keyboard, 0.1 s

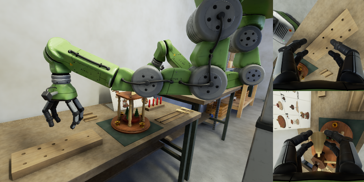R 62 148 858, -34 86 39, 59 51 -62, 30, tips 19 -23 146, 18 23 146, -18 24 146, -18 -24 146. L -256 240 472, 0 100 0, -100 0 9, 63, tips 19 39 146, 18 -39 147, -18 -39 147, -18 38 146. Base. Camera 1160, 1 22 97, 100 -5 0

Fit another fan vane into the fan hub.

R> w1 x14 thumb 0 -3 1 index 0 3 1 middle 0 4 1 ring 0 -5 2 L> x1
